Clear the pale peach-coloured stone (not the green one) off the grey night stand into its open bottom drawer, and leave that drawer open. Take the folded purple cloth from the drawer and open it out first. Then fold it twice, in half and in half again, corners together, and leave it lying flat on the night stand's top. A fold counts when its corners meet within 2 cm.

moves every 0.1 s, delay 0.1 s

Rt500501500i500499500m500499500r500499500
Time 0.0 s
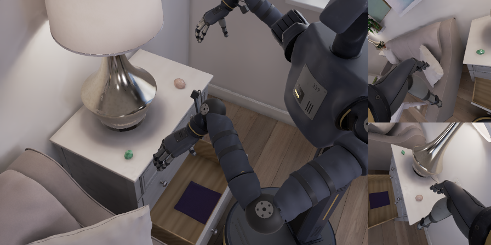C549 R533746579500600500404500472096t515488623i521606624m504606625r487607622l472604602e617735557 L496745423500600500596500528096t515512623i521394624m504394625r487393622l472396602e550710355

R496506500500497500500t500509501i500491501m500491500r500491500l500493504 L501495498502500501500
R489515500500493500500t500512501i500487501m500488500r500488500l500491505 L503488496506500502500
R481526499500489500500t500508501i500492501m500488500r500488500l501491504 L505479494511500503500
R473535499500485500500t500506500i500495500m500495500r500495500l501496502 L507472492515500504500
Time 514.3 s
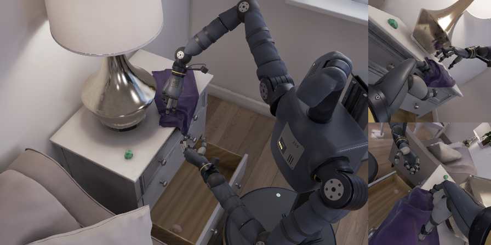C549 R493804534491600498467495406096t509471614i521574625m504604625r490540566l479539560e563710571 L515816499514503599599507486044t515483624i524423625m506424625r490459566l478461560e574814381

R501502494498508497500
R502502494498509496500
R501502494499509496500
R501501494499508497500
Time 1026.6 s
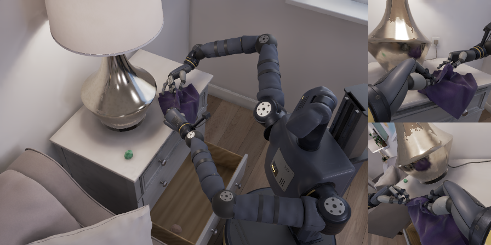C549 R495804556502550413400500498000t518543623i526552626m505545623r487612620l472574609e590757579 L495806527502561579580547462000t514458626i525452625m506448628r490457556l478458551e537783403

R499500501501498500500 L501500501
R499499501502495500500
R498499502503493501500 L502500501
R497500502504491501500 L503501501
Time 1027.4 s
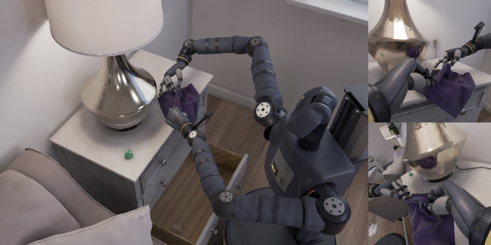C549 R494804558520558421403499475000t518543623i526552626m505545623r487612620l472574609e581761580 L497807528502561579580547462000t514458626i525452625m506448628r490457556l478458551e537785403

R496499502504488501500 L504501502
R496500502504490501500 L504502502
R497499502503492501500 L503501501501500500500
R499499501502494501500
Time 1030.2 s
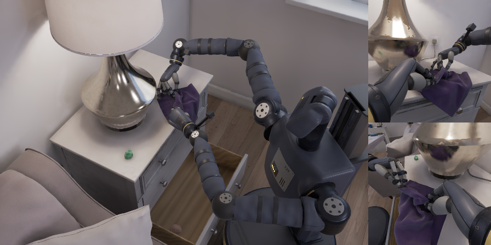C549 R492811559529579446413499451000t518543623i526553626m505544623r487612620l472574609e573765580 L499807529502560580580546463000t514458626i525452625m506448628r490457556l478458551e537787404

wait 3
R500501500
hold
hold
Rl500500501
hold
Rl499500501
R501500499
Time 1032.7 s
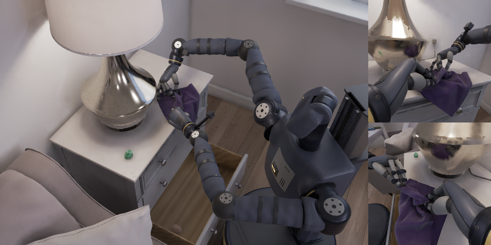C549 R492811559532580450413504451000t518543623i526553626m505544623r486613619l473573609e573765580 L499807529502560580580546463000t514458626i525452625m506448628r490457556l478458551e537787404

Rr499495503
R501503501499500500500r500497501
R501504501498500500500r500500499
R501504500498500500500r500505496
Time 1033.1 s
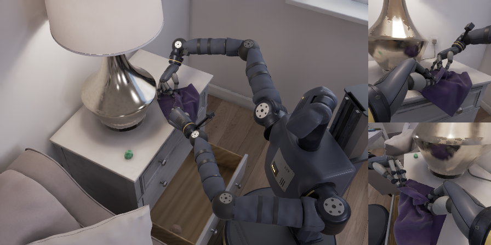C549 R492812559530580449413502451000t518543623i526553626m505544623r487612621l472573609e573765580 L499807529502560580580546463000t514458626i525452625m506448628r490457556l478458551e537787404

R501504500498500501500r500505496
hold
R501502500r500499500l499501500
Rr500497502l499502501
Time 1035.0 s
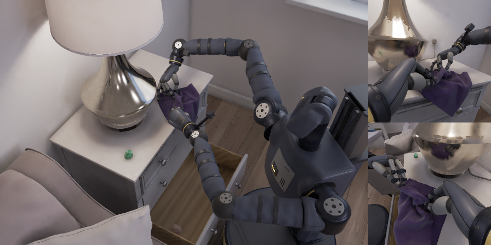C549 R492812559531580449413502451000t518543623i526553626m505544623r487613619l474572610e573765580 L499807529502560580580546463000t514458626i525452625m506448628r490457556l478458551e537787404

R500503501
R500505501500500499500
R501506501499500499500
Rr496497501
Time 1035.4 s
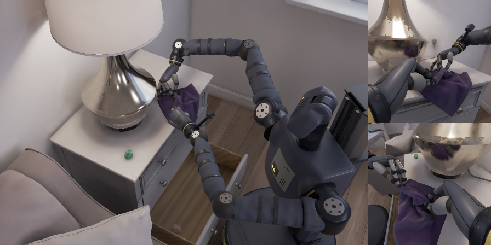C549 R492812559530580448413501451000t518543623i526553626m505544623r487612620l473573610e573765580 L499807529502560580580546463000t514458626i525452625m506448628r490457556l478458551e537787404

hold
Rr497498500l499501499
hold
Rr497499499
Rl498501500
R500505500l498501501
hold
Rr500500501l499500501
Rr501497503
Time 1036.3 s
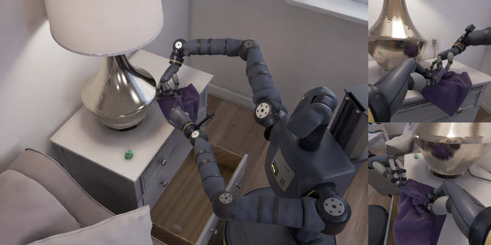C549 R492812559529580448413500451000t518543623i526553626m505544623r487613619l474574609e573765580 L499807529502560580580546463000t514458626i525452625m506448628r490457556l478458551e537787404

Rr501495504
hold
Rr498494503l497500500
Rr496495501
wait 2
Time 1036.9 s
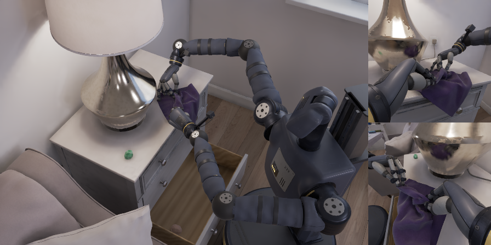C549 R492812559529580448413500452000t518543623i526553626m505544623r488612621l474574609e573765580 L499807529502560580580546463000t514458626i525452625m506448628r490457556l478458551e537787404

R501505499500502498500r498501499
R501505498500506498500r498501499l499501500
R500505498500507498500r496502498l498502500
R500504497500507498500l498502501
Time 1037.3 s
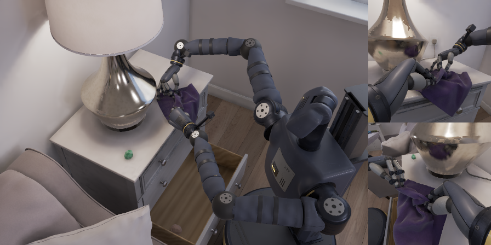C549 R492813559526580447410500456000t518543623i526553626m505544623r488613619l475574609e575763580 L499807529502560580580546463000t514458626i525452625m506448628r490457556l478458551e537787404

R500504497500507498500r495501500l497502501
R499505497500507498500r496499502l496502501
R499505497500507498500
R499505497500507498500r501498501l498499500
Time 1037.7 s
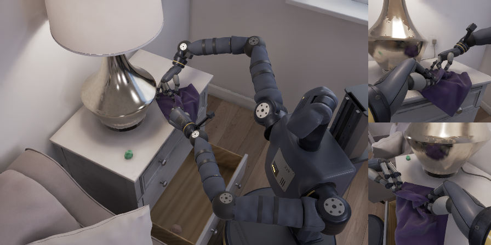C549 R491812558520581444406500466000t518543623i526553626m505544623r486614619l474575610e578760580 L500807529502560580580546463000t514458626i525452625m506448628r490457556l478458551e537787404

R498505498499506497500r501498501l498499499
R498505498499506497500r501497501l498500499
R499505498500507498500r498498500l497500499
R500504498500507498500r495498500l497501500
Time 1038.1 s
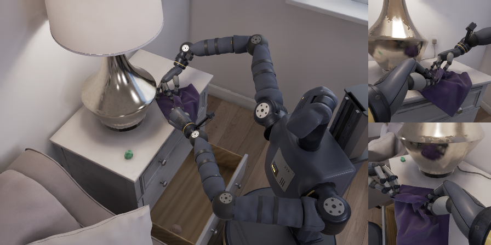C549 R490813557515580442403501475000t518543623i526553626m505544623r490612620l475574608e581757580 L499807529502560580580546463000t514458626i525452625m506448628r490457556l478458551e537787404

Rr492499500
R500504500
hold
Rr498501501l499499501
R500505501500501498500r497501501l500497501
Rl500496501
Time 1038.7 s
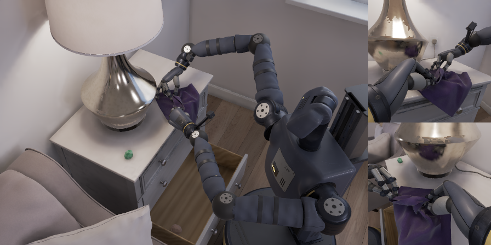C549 R490812556512580442402500480000t518543623i526553626m505544623r488612620l474574609e582756579 L499807529502560580580546463000t514458626i525452625m506448628r490457556l478458551e537787404

Rr494502500l499497501
Rr493502499
R500505500499500499500r491502498l497501501
hold
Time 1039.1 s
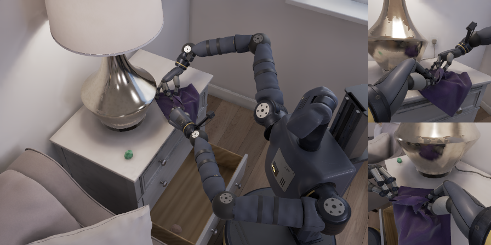C549 R490812556512580442402500480000t518543623i526553626m505544623r487614620l475572610e583756579 L499807529502560580580546463000t514458626i525452625m506448628r490457556l478458551e537787404

hold
R500506500499501498500
hold
Rr504492503l497504499
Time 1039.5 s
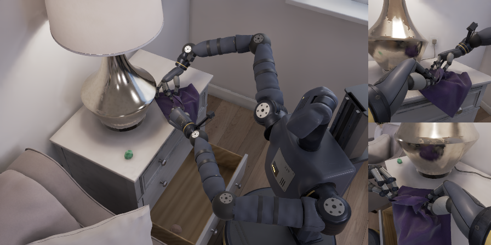C549 R490812556511580441402499481000t518543623i526553626m505544623r484615618l475572610e583756579 L499807529502560580580546463000t514458626i525452625m506448628r490457556l478458551e537787404

Rr505486504
Rl497504498
Rr501490503l497505499
Rl496505499
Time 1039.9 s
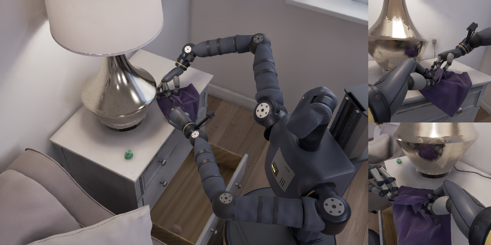C549 R490813556511580441402499481000t518543623i526553626m505544623r490607620l475574608e583756579 L499807529502560580580546463000t514458626i525452625m506448628r490457556l478458551e537787404

Rl496504500
Rl497501501
hold
Rl499496502
Rr500493502l499495502
Rr501492502l499494502
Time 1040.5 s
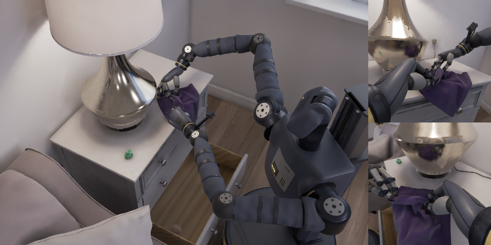C549 R490812557510580441402499481000t518543623i526553626m505544623r490605622l474576609e583756579 L499807529502560580580546463000t514458626i525452625m506448628r490457556l478458551e537787404

Rr502491502l499493501
Rl498494499
Rl495500499
hold
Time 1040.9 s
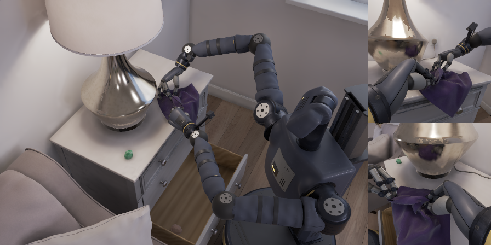C549 R489813557510580441402499481000t518543623i526553626m505544623r493599623l476571610e583756579 L499807529502560580580546463000t514458626i525452625m506448628r490457556l478458551e537787404

hold
hold
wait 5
R501504499500499497500
R500502498505499494500
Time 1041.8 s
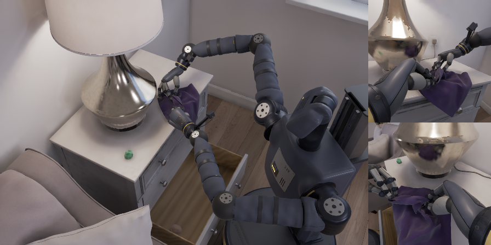C549 R490813556511580441402499481000t518543623i526553626m505544623r494598623l475572609e583756579 L499807529502560580580546463000t514458626i525452625m506448628r490457556l478458551e537787404

R499500497510499491500
R499501499509496492500l500503500
R500504502504491496500l501502500
R500505504500488498500l501500500
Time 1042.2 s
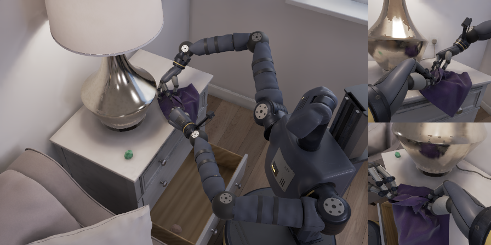C549 R489812556519585451403509478000t518543623i526553626m505544623r495598623l472574609e580752578 L499807529502560580580546463000t514458626i525452625m506448628r490457556l478458551e537787404

R500504505500487498500
R500504505500486498500
R500503504500486498500
R500503503500491498500
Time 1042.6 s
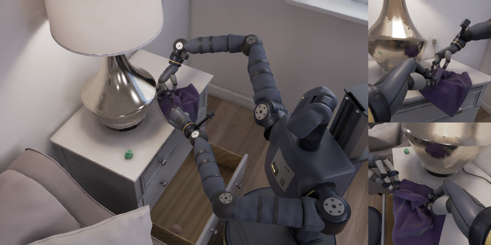C549 R489812559528585456408509461000t518543623i526553626m505544623r495598623l473574609e574758579 L499807529502560580580546463000t514458626i525452625m506448628r490457556l478458551e537787404

hold
hold
hold
Rl500495500
Rl499490500
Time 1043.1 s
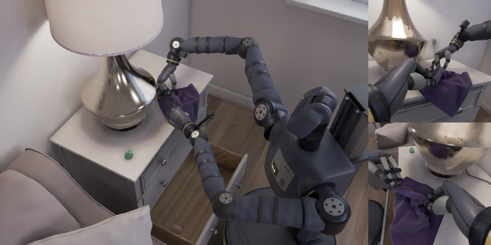C549 R489812560531585458412510454000t518544623i526553626m505544623r495598623l473574609e571761579 L499807529502560580580546463000t514458626i525452625m506448628r490457556l478458551e537787404

Rl500490500
Rl500493500
hold
hold
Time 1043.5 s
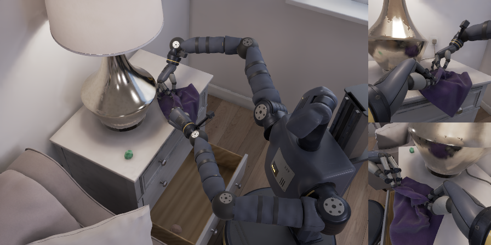C549 R489812560531585458412510454000t518544623i526553626m505544623r495598623l472563609e571761579 L499807529502560580580546463000t514458626i525452625m506448628r490457556l478458551e537787404

hold
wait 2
R502504500498499499500
R502506501496499500500
R502506501494500502500
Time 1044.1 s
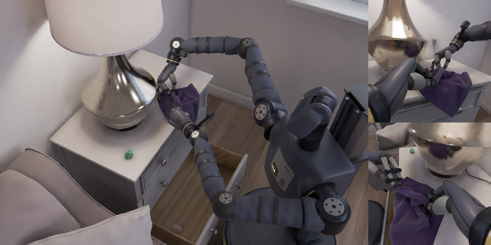C549 R489812560531584456412508453000t518544623i526553626m505544623r494598623l472562609e571761579 L499807529502560580580546463000t514458626i525452625m506448628r490457556l478458551e537787404

R502506501493500502500
R502505501494499501500
hold
Rl499501500
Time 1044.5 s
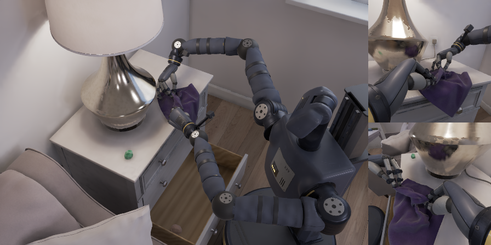C549 R489813560527582449412500453000t518544623i526553626m505544623r494597623l474561609e572763580 L499807529502560580580546463000t514458626i525452625m506448628r490457556l478458551e537787404

Rl498502500
Rl498503500
R501504499
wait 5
R501505499498500499500
R501505499498501499500
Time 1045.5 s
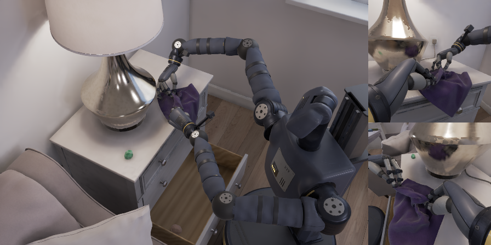C549 R490813560527581448412499453000t518544623i526553626m505544623r494597623l474563609e572763580 L499807529502560580580546463000t514458626i525452625m506448628r490457556l478458551e537787404

R500504498499503499500l499499501
R500504497500506498500l499498501
R499504497500508498500l499498501
R499504497499510499500l497499501
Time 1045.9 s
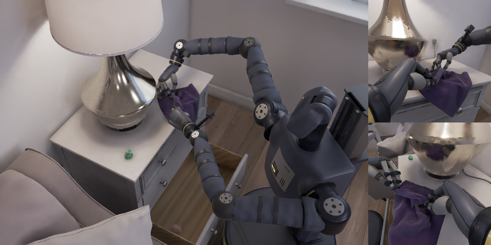C549 R489813560523581446409499459000t518544623i526553626m505544623r494595624l474561609e574761580 L499807529502560580580546463000t514458626i525452625m506448628r490457556l478458551e537787404

R499505497499511499500l497501501
R499505497499511498500l496504501
R498504497499511498500
R498505497499512499500
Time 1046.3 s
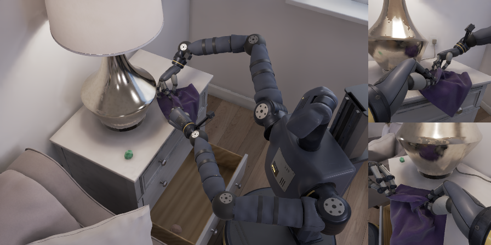C549 R488813559514581443403499475000t518544623i526553626m505544623r494595624l475561610e578757579 L499807529502560580580546463000t514458626i525452625m506448628r490457556l478458551e537787404

R497505497499512499500
R497504498499511498500
R497504498499511499500
R497504498500511499500
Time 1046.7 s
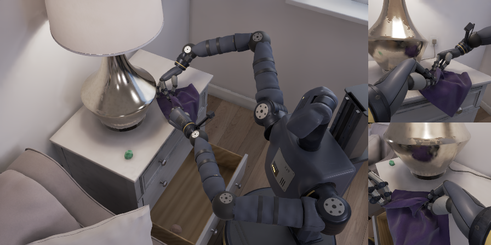C549 R486812558504581441400499492000t518544623i526553626m505544623r494595624l475561609e582752578 L499807529502560580580546463000t514458626i525452625m506448628r490457556l478458551e537787404

R497504498499511499500
R497504498499509499500
R498505499499508499500
R498505499499506499500
